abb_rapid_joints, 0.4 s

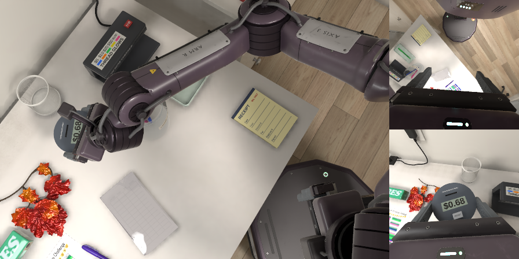R joints 57 48 -53 79 -59 -50 -58, 675 -366 926, 56 -29 -77, -49 -87 -2, 98. L joints 164 6 -107 105 -53 68 -159, 302 -60 1235, 0 0 -100, 0 100 0, 110. Torso joints 730. Camera 459 -120 1774, -5 -23 -97, -98 21 0
T_ROB_R: MoveAbsJ [56.9,48.0,-53.4,79.2,-59.4,-50.3,-58.2], vmax, fine, tool0;
T_ROB_R: g_MoveTo 97.8;
T_ROB_L: MoveAbsJ [164.0,6.3,-107.3,104.7,-52.9,68.3,-158.8], vmax, fine, tool0;
T_ROB_L: g_MoveTo 110.0;
Set_torso [730.0];

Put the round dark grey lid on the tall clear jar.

T_ROB_R: MoveAbsJ [49.7,69.0,-49.9,98.4,-52.1,-28.8,-72.8], vmax, fine, tool0;
T_ROB_R: g_MoveTo 88.0;
